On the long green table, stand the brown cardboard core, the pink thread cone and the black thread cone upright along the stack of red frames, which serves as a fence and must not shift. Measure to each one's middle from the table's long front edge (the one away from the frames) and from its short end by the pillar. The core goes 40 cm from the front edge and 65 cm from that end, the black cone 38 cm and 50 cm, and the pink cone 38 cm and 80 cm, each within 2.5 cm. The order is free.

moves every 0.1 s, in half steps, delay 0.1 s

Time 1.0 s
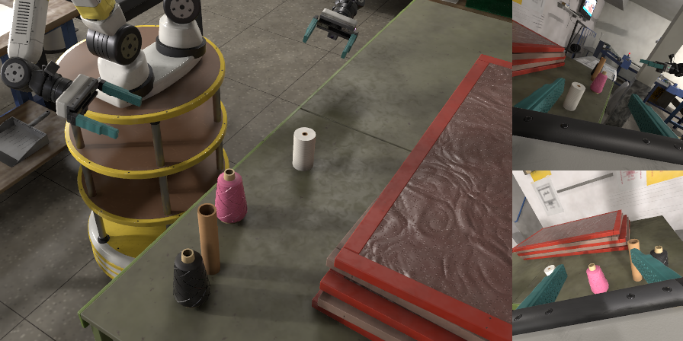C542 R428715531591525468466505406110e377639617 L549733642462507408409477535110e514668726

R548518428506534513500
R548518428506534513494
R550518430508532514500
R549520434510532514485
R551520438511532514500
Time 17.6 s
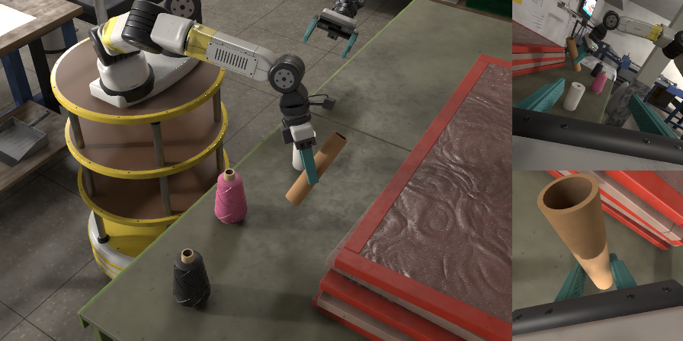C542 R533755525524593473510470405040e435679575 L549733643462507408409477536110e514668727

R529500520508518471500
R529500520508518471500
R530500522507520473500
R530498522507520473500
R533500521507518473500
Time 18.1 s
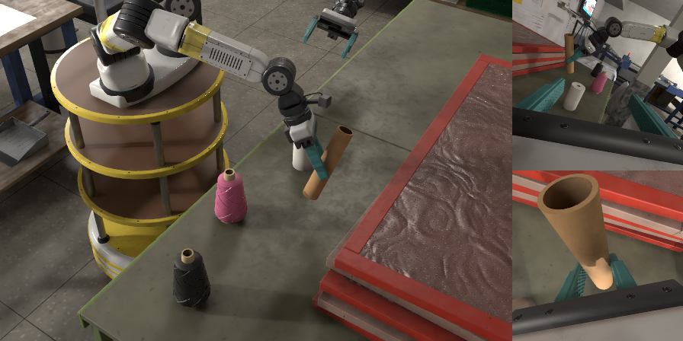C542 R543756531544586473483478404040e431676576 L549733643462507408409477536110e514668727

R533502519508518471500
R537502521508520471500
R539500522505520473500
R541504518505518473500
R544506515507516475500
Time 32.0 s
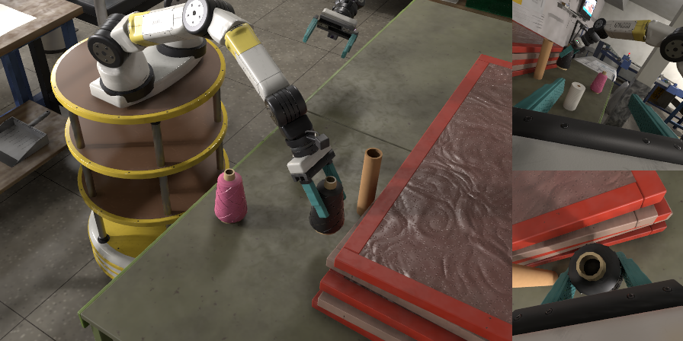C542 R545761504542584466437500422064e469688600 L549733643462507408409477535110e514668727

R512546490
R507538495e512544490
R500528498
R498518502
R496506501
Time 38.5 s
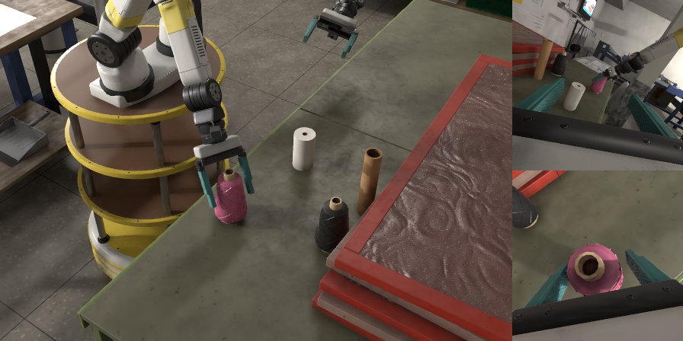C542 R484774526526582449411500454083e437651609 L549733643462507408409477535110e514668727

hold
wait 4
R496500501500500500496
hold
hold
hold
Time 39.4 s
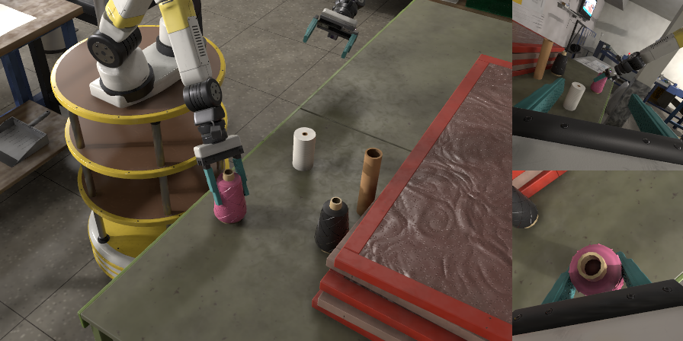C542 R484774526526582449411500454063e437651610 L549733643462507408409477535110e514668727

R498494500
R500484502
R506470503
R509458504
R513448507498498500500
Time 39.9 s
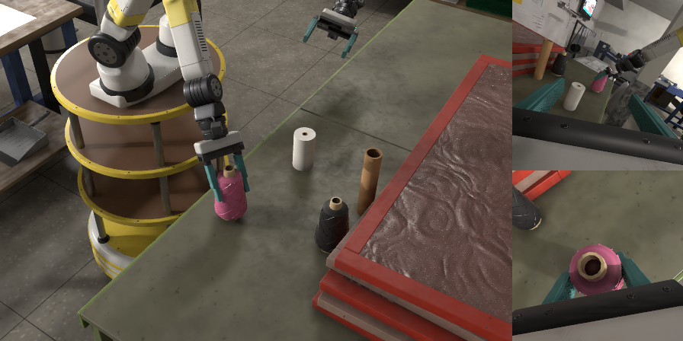C542 R485770526526582450411500454063e440650614 L549733643462507408409477535110e514668727

R520440510
R540436514500494500500
R566438519500490500500
R585458523500488500500
R601478526498486500500
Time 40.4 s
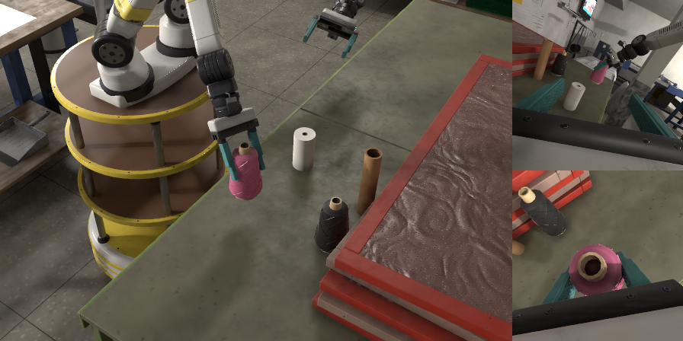C542 R495755529528582451413500450063e449650631 L549733643462507408409477535110e514668727

R607490527498484500500
R607496529500482500500
R606498531500480498500
R606498533500480498500
R603496536500480498500
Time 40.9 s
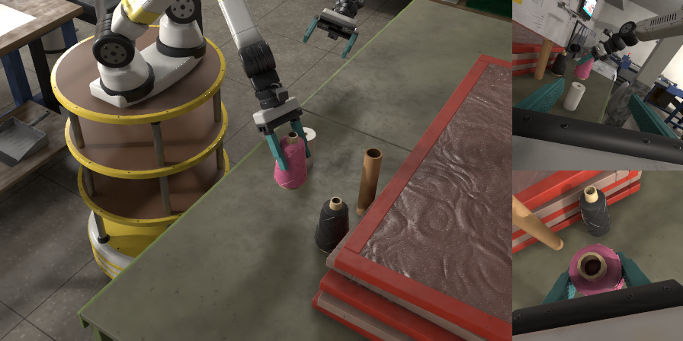C542 R527753537536582456423499436063e461659637 L549733643462507408409477535110e514668727

R602496542500478498500
R598496549500478498500
R595498555500480498500
R590498562498482500500
R587498566498482500500
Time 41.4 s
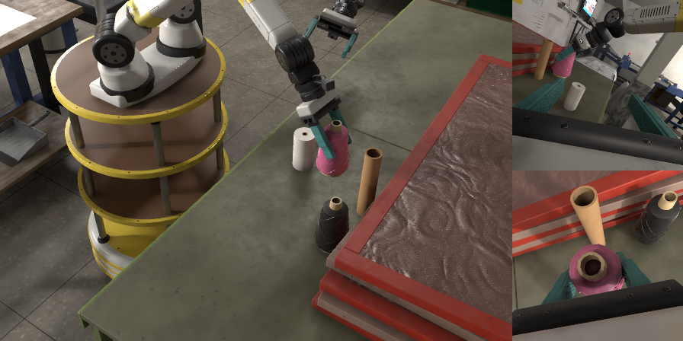C542 R555753550544582464437500422063e470668638 L549733643462507408409477535110e514668727

R587500566500484498500
R588504560500486498500
R587512547500488498500
R581516534500490498500
R558516517
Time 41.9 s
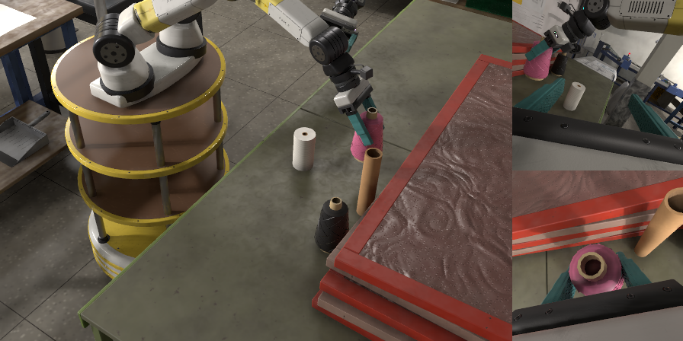C542 R577755565548582470447499415063e479679642 L549733643462507408409477535110e514668727

R535510507
R514502501
hold
R496496499500498500500
R496498499
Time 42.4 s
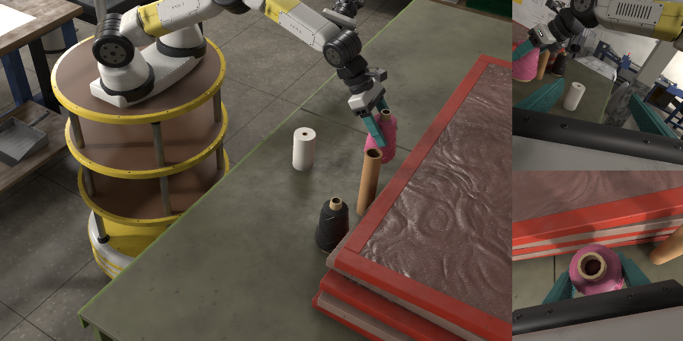C542 R587758567549582471449500414063e483688639 L549733643462507408409477535110e514668727

R496498499500500500500
R496498497
R503510494
R510526488
R517540487
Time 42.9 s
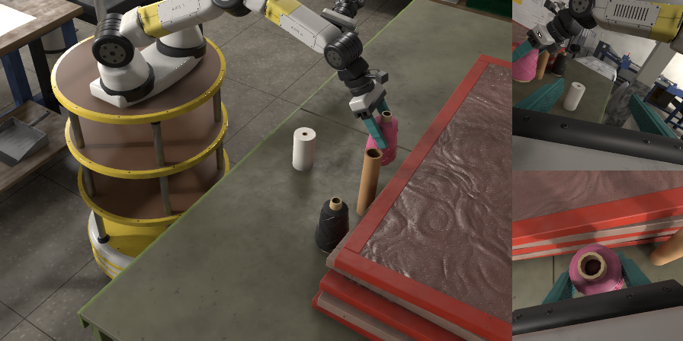C542 R588760566549582471450500414063e484689638 L549733643462507408409477535110e514668727

R517546485
R512546490
R505540493
R500528498
R496516499
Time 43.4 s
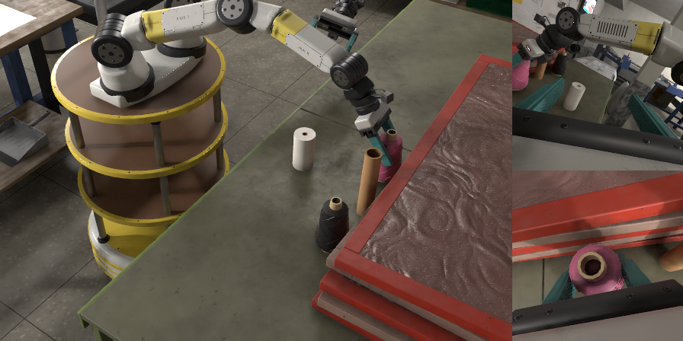C542 R592772563549582471450500414063e487699633 L549733643462507408409477535110e514668727

R496506501
hold
hold
R496498499
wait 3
R496498499500500500532
hold
hold
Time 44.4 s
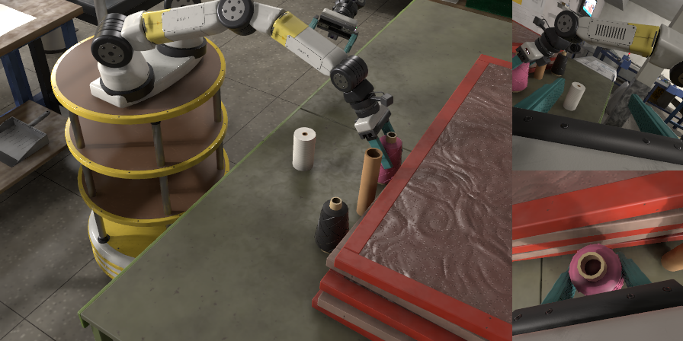C542 R592774563549582471450500414063e488700633 L549733643462507408409477536110e514668727

hold
hold
hold
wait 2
R489490506
R480478510
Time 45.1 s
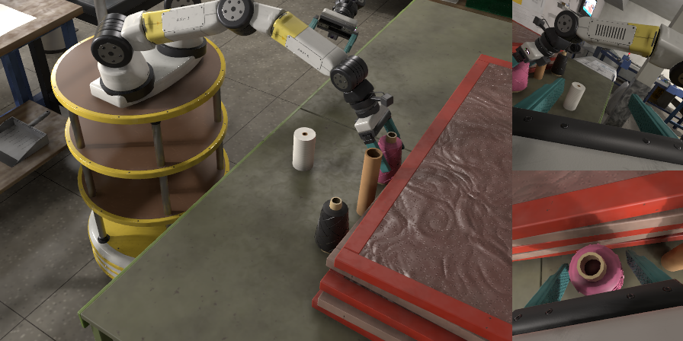C542 R592774563549582471450500414095e487701633 L549733643462507408409477536110e514668727

R468458518
R457444524
R448432529
R441430531
R437430533
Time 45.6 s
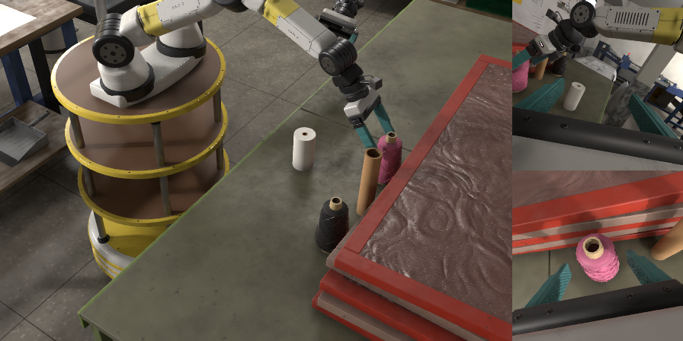C542 R584762569549582471450500414095e482685641 L549733643462507408409477536110e514668727

R437432533
R439438533
R443446530
R455458522
R469472514
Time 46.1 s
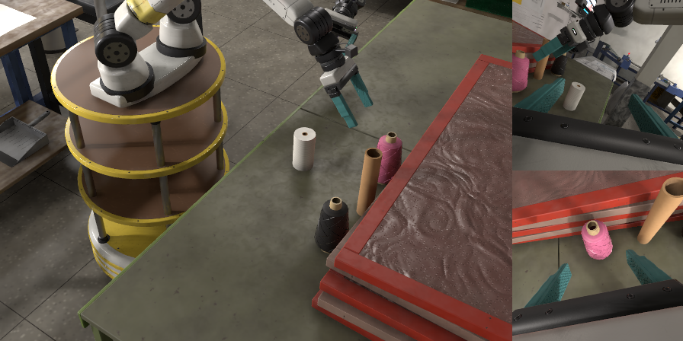C542 R569747577550582471450500414095e468665652 L549733643462507408409477536110e514668726

R482486507
R493494503
hold
hold
hold
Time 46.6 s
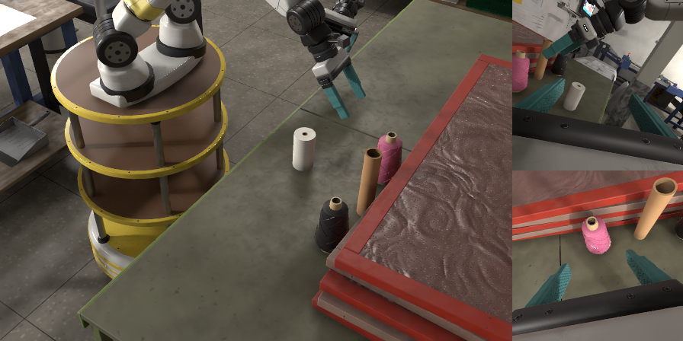C542 R564742580549582471450500414095e465661654 L549733643462507408409477536110e514668726

hold
hold
hold
hold
hold
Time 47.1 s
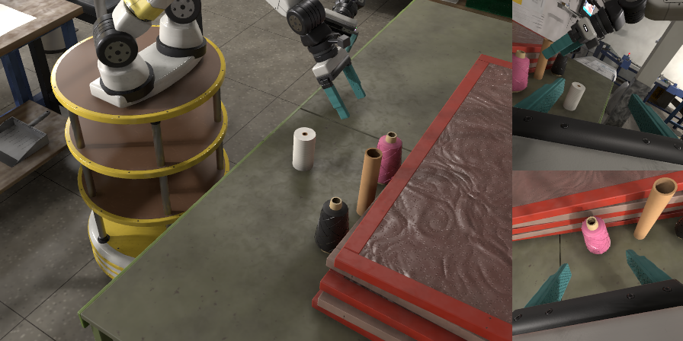C542 R564742580549582471450500414095e465661654 L549733643462507408409477536110e514668726

done
